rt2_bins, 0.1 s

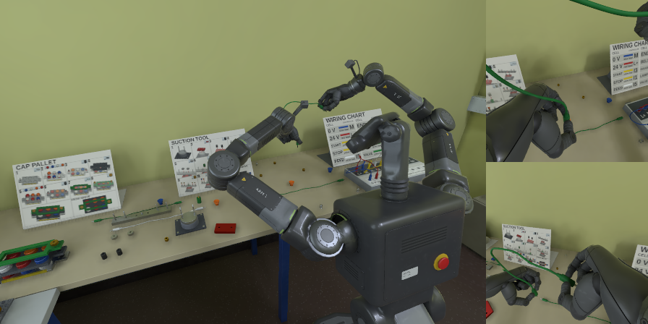R 536 -61 1207, 0 64 -77, 100 0 -1, 2, tips 17 34 106, 19 56 107, 6 45 63, -10 42 56, -22 42 51. L 535 43 1080, -1 -58 -82, -100 0 1, 2, tips 18 -34 106, 18 -56 108, 7 -45 63, -10 -41 57, -21 -41 51. Base. Camera -323 524 1496, 86 -23 -46, -29 -96 -6

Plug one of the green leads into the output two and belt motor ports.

0 128 129 112 130 127 128 255 128 128 128 128 128 128 128 128 128 128 128 128 128 128 128 128 133 144 130 127 127 255 128 128 128 128 128 128 128 128 128 128 127 127 128 128 128 128 128 128
